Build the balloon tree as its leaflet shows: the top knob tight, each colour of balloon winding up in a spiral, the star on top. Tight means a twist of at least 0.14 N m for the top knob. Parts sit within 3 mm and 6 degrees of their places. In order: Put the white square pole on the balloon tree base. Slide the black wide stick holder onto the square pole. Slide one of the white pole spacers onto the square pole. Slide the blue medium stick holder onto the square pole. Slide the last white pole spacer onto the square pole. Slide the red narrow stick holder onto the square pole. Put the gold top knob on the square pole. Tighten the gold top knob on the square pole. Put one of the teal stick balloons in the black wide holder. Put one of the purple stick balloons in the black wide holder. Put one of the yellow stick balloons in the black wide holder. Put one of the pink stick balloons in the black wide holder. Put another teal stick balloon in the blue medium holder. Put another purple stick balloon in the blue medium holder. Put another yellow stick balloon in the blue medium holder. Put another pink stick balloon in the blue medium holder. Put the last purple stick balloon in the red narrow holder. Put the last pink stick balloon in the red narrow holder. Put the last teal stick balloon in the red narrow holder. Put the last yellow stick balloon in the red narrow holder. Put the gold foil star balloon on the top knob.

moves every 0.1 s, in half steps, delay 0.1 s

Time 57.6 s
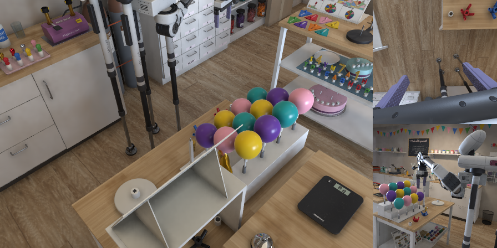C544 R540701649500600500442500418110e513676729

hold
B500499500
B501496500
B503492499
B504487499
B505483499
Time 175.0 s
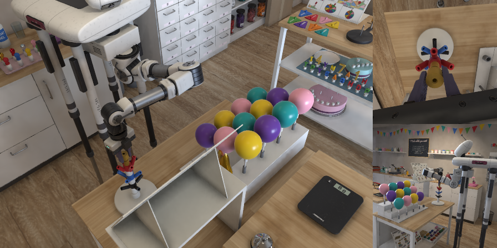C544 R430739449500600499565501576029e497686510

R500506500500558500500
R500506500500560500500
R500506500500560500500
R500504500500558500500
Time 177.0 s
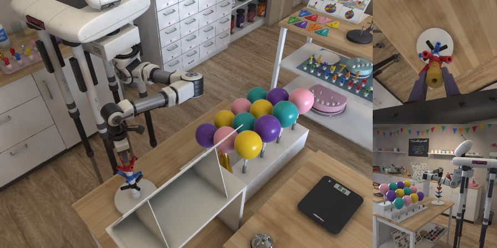C544 R430739450500600500534500406029e498696507

R503504499500558500500
R503504499500558500500
R503504499500560500500
R501504498498560499500
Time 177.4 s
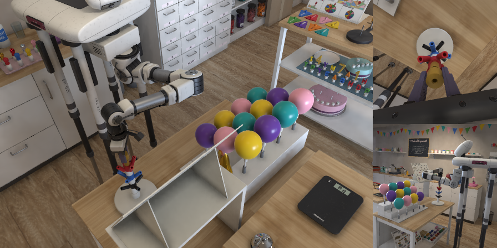C544 R430739450499600500493500400030e498694508

R501504498498556499504
R501502498500550500500
R500502500500548500504e498480503
R500502500500546500500
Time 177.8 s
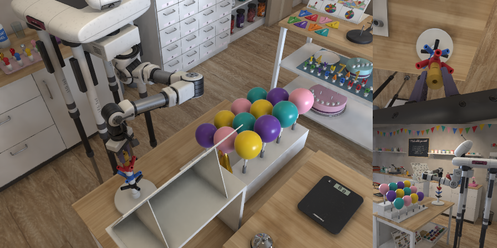C544 R431739450500600500455500411027e498697507

R500502500498546499504
R500502500500544500500
R500502500500530500500
R500502500500514500504
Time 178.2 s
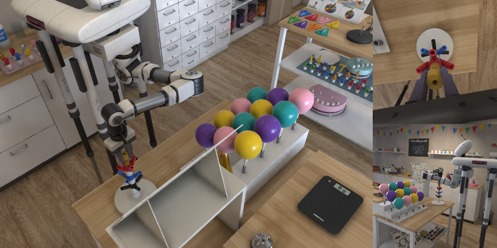C544 R431739450500600500430500429027e498695508

R500502500500506500504
hold
hold
hold
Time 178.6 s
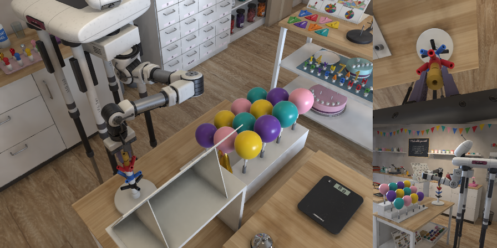C544 R431739450500600500426500433028e498695508

hold
R500502500500502500522
hold
hold
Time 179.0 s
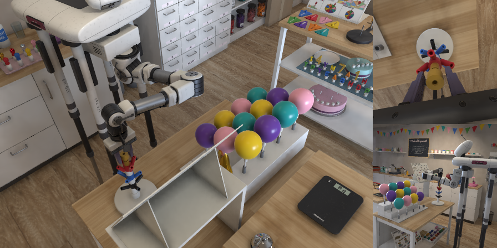C544 R431740450500600500426500433048e498695508

hold
R500482500
R498454499
R506434506500500500495e495444514
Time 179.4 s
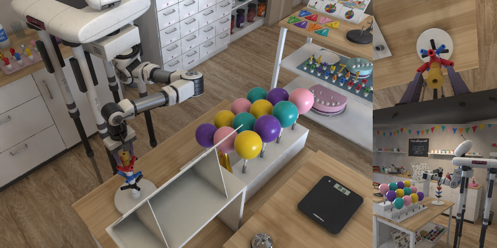C544 R431737450500600500426500433050e498695508

R518430517e503426536
R537448535501494506500
R558482554502488516500
R576508566503484521495
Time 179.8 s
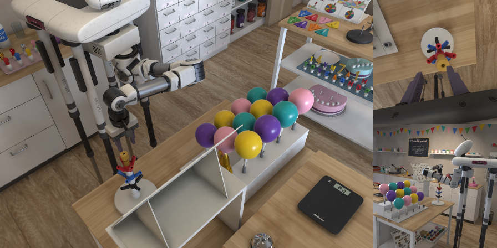C544 R436725455497600500427498431044e499684514

R583516570504484522495
R582516572504484522500
R579516573506482523500
R580516571506482523500
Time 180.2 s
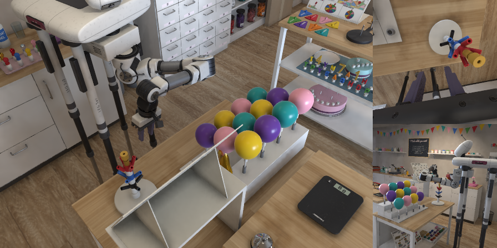C544 R453728470481598501437488423040e511694538

R578516570504484522500e514550618
R577516571504482522500e502520629
R575516575505480521500e493516625
R574516576504478519500e486534618
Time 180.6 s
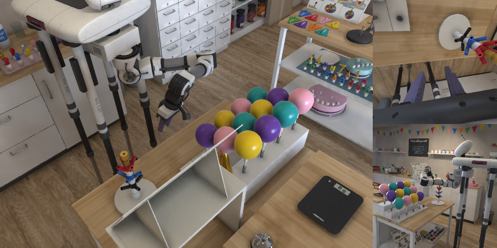C544 R469731485464593500451481415040e515704564

R568518577504476519500e478538611
R563518581505474518500e468512611
R559518584505472518500e461506609
R557518587504470515500e454516604
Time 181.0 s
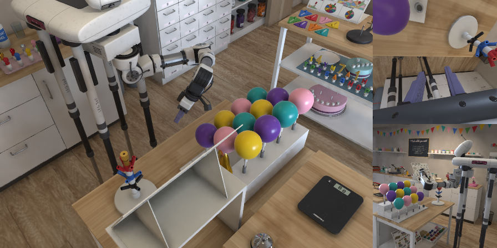C544 R483735502452588495470478407040e510710588

R555522590504468515500e447530600
R553520589504466515500e441506595
R551520590507464514500e438484588
R548520590507464514500e437492578
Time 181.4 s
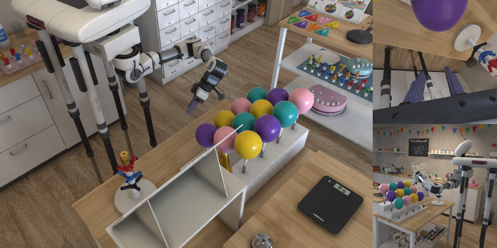C544 R494739520445582484495478403040e499713610

R548520593505464513500e436510570
R550518594504466515500e440512561
R551518592504466515500e443480553
R552518591505464513500e447476544
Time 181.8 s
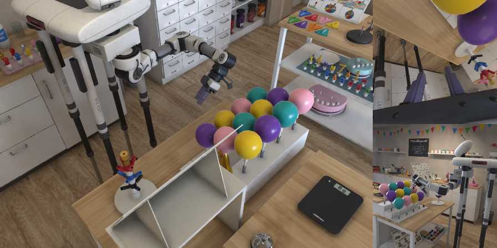C544 R504744540441576472523483404040e485713625

R552516591505464513500e455488535
R551522590505466513500e462504528
R556522588505466513500e469500520
R555520590507464514500e478474514
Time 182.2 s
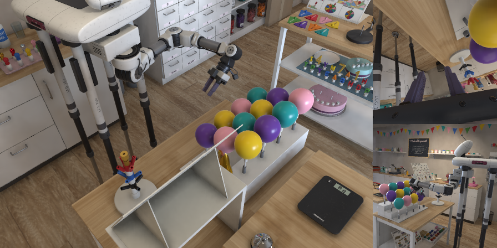C544 R515747559443571460548489413040e475711633

R555522590504464515500e483476510
R554522585503464514500e491496506
R555524573501466513500e496512502
R555526561499466512500
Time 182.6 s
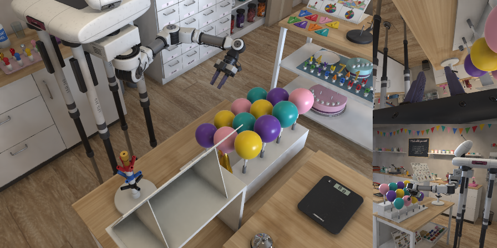C544 R527752577448566447570498429040e471709635

R555530547496466509500
R556532531493466507500
R558536518491466506500
R557538505487466505500
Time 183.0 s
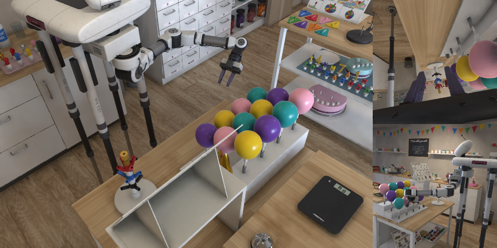C544 R538758587458561432585501448040e473714635

R558540493485466504500
R558540486483464503500
R559540480483464500500
R559540480483466500500
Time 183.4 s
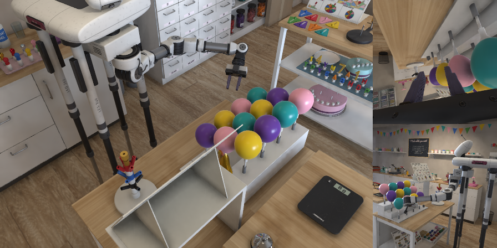C544 R550766585475551417596499471040e475723632

R559540480481466499500
R560542483480464501500
R559542484482464502500
R559540484482466502500
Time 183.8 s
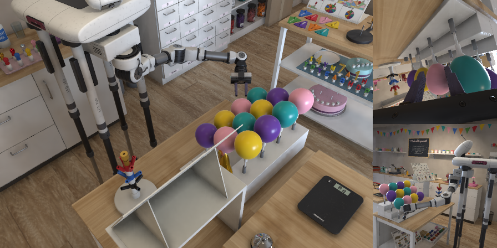C544 R563775582497539408600498496040e476734628

R561542485483466500500
R552536480483468500500
R535522466487476501500
R516510465493484500500
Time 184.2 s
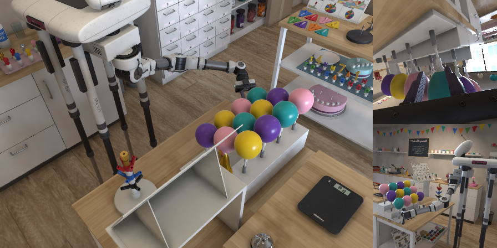C544 R574783578518527405598500519040e477744623

R505502482
hold
hold
R500500500
R505504486
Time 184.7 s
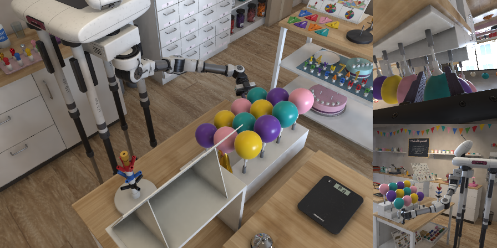C544 R575783574523525406597500523040e475747623

R511510462499502502500
R514514444
R512514443
R509512455
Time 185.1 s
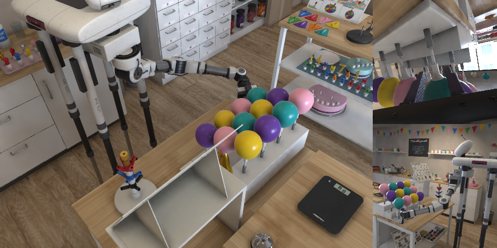C544 R577785568521525406597501523040e477748621

R506508466
R505506479
hold
hold
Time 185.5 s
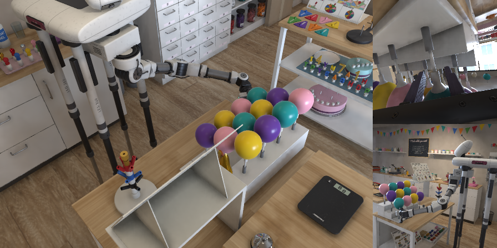C544 R579787560522525406597501523040e479750618

R500500500500500500460
hold
hold
hold
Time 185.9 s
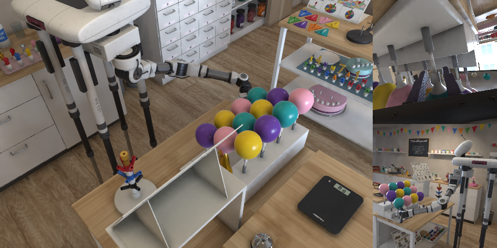C544 R579787560522525406597501523026e479750618

hold
hold
R500494500
R500472500
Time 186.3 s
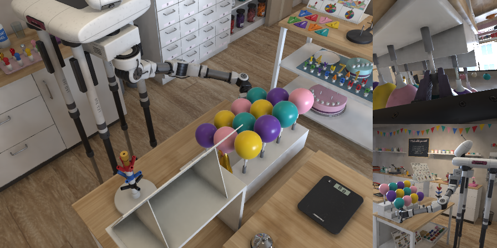C544 R579787560522525406597501523014e479750618

R501448503
R501434503
R501438503
R500460500
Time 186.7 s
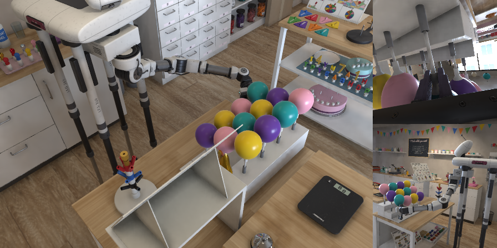C544 R579777560522525406597501523014e478746621

hold
hold
hold
hold
R490488522502502501500e494484513
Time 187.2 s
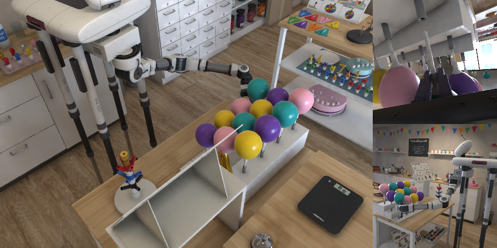C544 R579773560522525406597501523014e477744623

R473474540505506503500e485470526
R448452527508510506500e469458542
R422438498513516509500
R410430483515518510500
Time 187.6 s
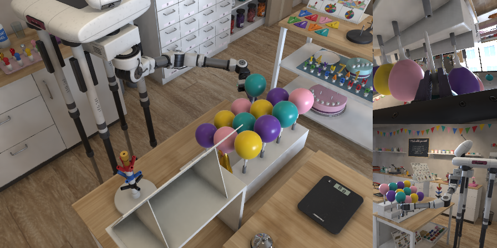C544 R573768565518528406598503519014e474739628

R409428482515520510500
R409428485515520510500
R409426485515518510500
R410428480514518512500
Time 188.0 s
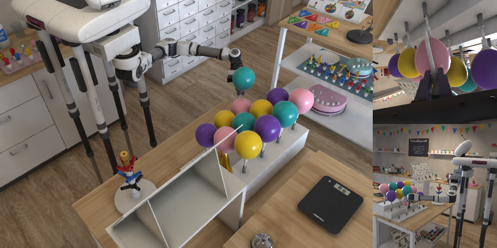C544 R555753562504540408599508507014e465726637

R410434476514518512500e475430519
R412444470514516512500e478430514
R415456462515516510500
R418470454513514509500
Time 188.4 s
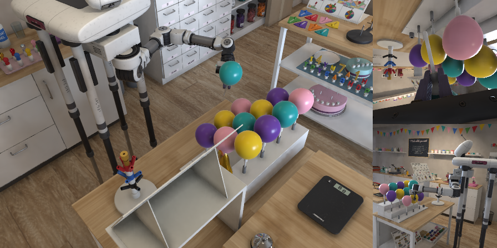C544 R536740557490549413599516497014e459712642

R420484446512510511500
R424498437512508511500
R425508428512506511500e506462494
R427520419512506511500e516464491
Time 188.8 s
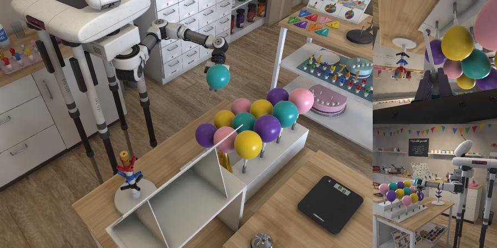C544 R519736546480556420597523492014e456703643

R429526416512504508500e524464485
R430528414512504508500
R430530414512504511500
R430530414510502509500
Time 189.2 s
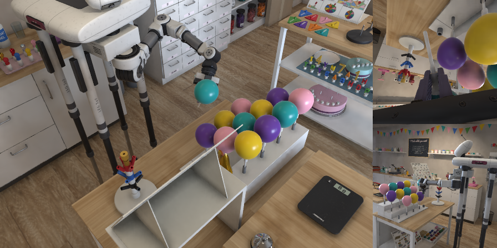C544 R504741528473561426595531491014e461696639

R430530414512502508500
R430530414512504508500
R430532414513504509500
R431532413512502508500e580452417
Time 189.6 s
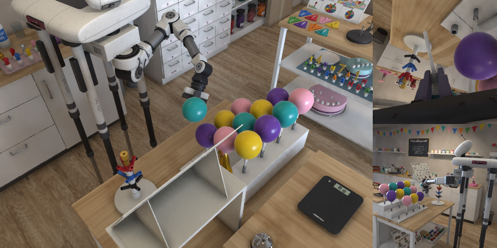C544 R490747510467566432592538491014e474689631

R433530414512502508500e580450402
R434530412510502509500e579456389
R436530409510500509500e576472380
R440526406510498509500e571484374
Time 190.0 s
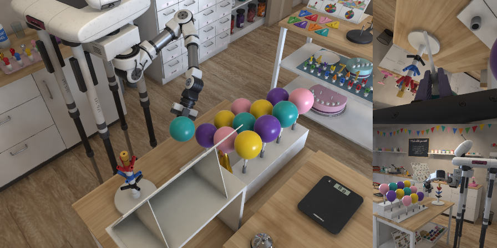C544 R475754492461569439589545493014e492679611

R447522404510498509500e560484364
R453520401509496508500e548486361
R458520397509494508500e536490360
R463518393509490508500e523488359
